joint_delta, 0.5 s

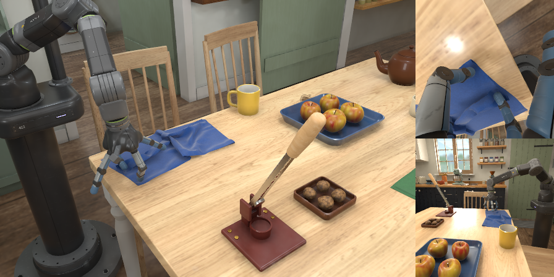R joints -49 60 -56 80 -123 -69 -27, 575 167 16, -1 9 -100, -98 -20 -1, 59, tips 0 -35 146, 114 0 129, -2 40 146, -115 0 129. Camera 1381 -106 603, -72 47 -51, 56 82 -4

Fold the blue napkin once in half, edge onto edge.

R518505487519515501566467t500514498i489500509m502483497r511500510
